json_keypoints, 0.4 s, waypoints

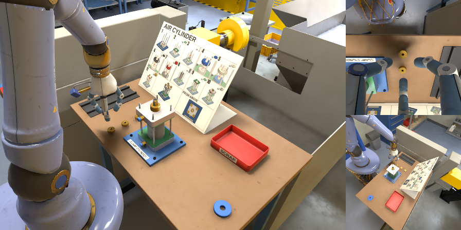R 349 212 97, 0 0 -100, 58 81 0, 46, tips 0 -31 147, 27 16 146, -27 16 146. Base. Camera 1 -407 646, 57 52 -64, 69 -72 3
{"arm": {"points": [349.1, 211.5, 217.1, 330.0, 184.7, 97.0, 368.8, 238.6, 97.2], "thumb": [0.0, -31.5, 146.7], "index": [26.8, 15.6, 146.2], "middle": [-26.9, 15.5, 146.4]}, "base": [0.0, 0.0, 0.000]}

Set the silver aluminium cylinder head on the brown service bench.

{"arm": {"points": [356.4, 197.4, 328.5, 337.1, 170.5, 208.5, 375.8, 224.2, 208.5], "index": [26.9, 15.8, 146.1], "middle": [-27.0, 15.5, 146.4]}, "base": [0.1, -0.1, 0.000]}
